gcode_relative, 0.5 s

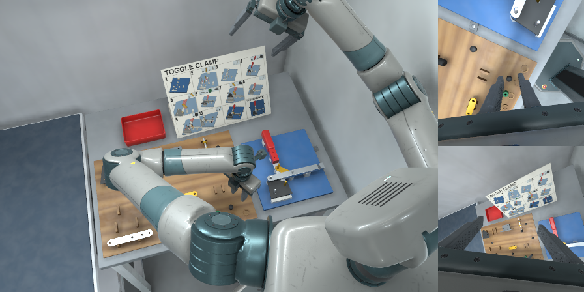R 683 221 557, 23 43 -87, -2 -89 -45, 128. L 407 219 100, 0 0 -100, -58 -82 0, 34. Camera -100 211 1292, 50 8 -86, 13 -99 -1

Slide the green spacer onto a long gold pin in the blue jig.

T1 G91 G1 X-0.3 Y0.4 Z0.1
T2 G91 G1 X-33.6 Y49.4 Z-28.1 A0.2 B0.4 C8.2 S33.9
